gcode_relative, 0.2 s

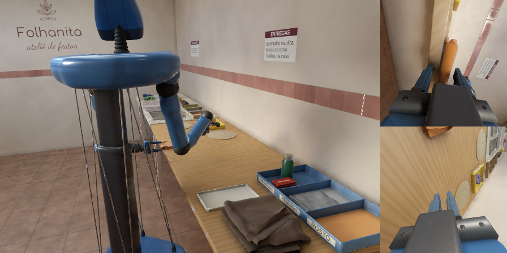R 606 -227 140, 63 34 -70, 62 33 72, 18. L 580 114 12, 59 -81 -6, 4 -4 100, 53. Base. Camera -1156 -808 720, 90 35 -28, 35 -94 -4

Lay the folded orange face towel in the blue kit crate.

T2 G91 G1 X0.2 Y-0.2 Z-0.4 A0.0 B0.0 C0.0 S48.4
